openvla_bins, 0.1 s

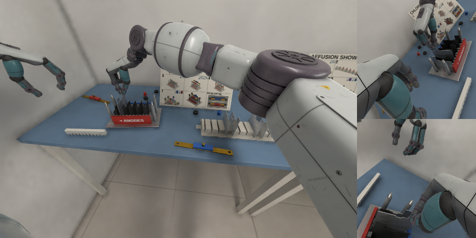R -275 -138 581, -14 77 63, -96 -25 9, 0, tips 21 51 152, 25 65 155, 9 56 79. L -507 -119 465, 0 76 65, -60 52 -61, 50, tips 22 -23 153, 30 -93 154, 6 -93 154. Camera 417, 0 -76 -65

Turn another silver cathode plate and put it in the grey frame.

128 129 129 128 128 128 0 128 128 128 128 128 128 128 128 128 128 128 128 128 128 128 108 128 128 128 128 128 128 128 128 128
